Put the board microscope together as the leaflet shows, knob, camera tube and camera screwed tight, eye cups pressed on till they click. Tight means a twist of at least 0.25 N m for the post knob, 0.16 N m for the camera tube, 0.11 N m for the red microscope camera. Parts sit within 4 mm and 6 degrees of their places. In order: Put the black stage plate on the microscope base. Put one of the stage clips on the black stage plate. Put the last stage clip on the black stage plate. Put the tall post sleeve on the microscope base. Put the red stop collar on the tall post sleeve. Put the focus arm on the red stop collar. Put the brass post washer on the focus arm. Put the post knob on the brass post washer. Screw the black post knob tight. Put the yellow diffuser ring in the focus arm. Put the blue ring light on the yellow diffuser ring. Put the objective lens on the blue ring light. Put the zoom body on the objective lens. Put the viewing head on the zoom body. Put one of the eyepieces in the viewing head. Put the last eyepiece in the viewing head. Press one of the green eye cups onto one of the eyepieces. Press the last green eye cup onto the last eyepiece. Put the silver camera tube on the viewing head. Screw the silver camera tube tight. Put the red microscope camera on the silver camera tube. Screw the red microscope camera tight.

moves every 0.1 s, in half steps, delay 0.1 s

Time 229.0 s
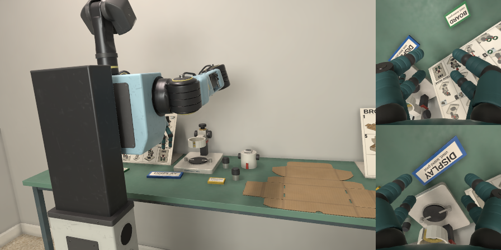C512 R460584544501600500438501578073t519456631i519544631m481544631r481456631e524511504 L422560565500600500447500585039t519527631i519472631m481472631r481527631e352523542

hold
R501504496
hold
R501500497
hold
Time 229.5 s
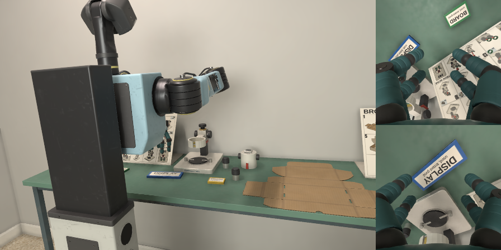C512 R459587543500600500438500578073t519456631i519545631m481544631r481456631e523513505 L422560565500600500447500585039t519527631i519472631m481472631r481527631e352523542

hold
hold
R504498499
hold
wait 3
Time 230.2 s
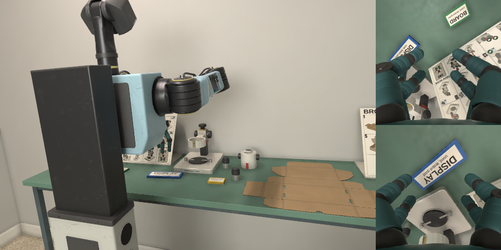C512 R459587543500600500438500578073t519456631i519545631m481544631r481456631e523513505 L422560565500600500447500585039t519527631i519472631m481472631r481527631e352523542

B501505500
B502514500
R497500499 B504525499
B506534499
